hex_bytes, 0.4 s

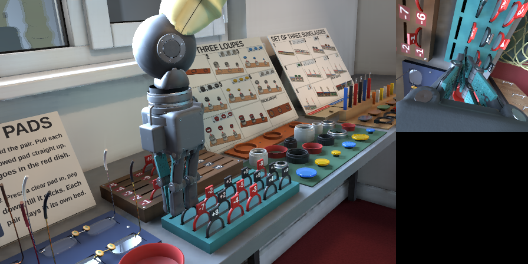R -47 257 487, 0 100 0, 70 0 -71, 3. Camera 294, -2 30 96, 100 8 0

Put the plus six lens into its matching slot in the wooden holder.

8037FC797800800800FFF
